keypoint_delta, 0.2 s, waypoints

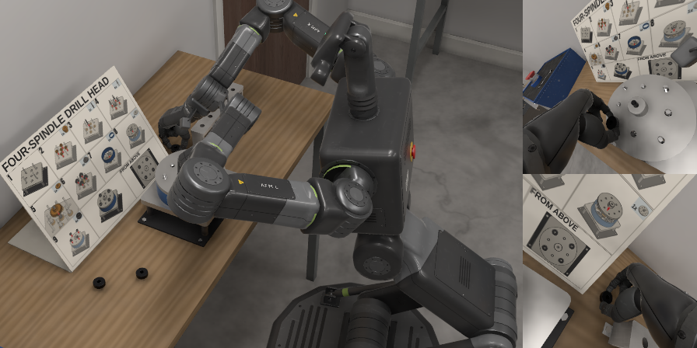R -232 1371 1568, 0 100 0, -92 0 39, 11, tips 16 28 124, 16 65 125, 6 45 63, -10 43 56, -22 41 51. L -153 1261 1309, 0 100 0, 96 0 29, 12, tips 16 -28 124, 16 -65 125, 7 -44 70, -10 -42 61, -22 -41 56. Camera 1391, 0 68 73, 100 0 0

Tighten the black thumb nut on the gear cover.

R499501501492500504514500495t500510497i500491498m500500500r501499501l501499501 L500500500489499496511499503t496489497i503511497m500500500l500500499
